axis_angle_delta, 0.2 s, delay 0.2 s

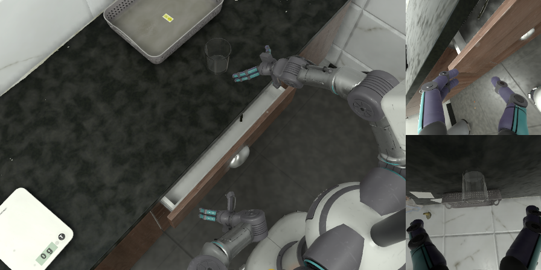R 501 -196 267, 82 -1 -57, 1 100 0, 83, tips 0 -68 83, 8 67 85, -8 67 85. L 322 176 129, 70 18 -70, -48 -61 -63, 44, tips 0 30 96, 8 -25 97, -8 -25 97. Camera 155 359 1273, 27 -28 -92, -74 -67 -2

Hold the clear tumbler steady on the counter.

right position: 3.4 0.6 -3.7; rotation: -0.01 -1.00 0.00 11.0; thumb: 0.0 0.0 0.0; index: 0.0 0.1 -0.1; middle: 0.0 0.1 -0.1
left position: 1.2 1.4 -7.0; rotation: 0.41 -0.59 -0.70 16.5; gripper: 3.1; thumb: 0.0 -0.6 0.0; index: 0.0 0.8 0.0; middle: 0.0 0.8 0.0
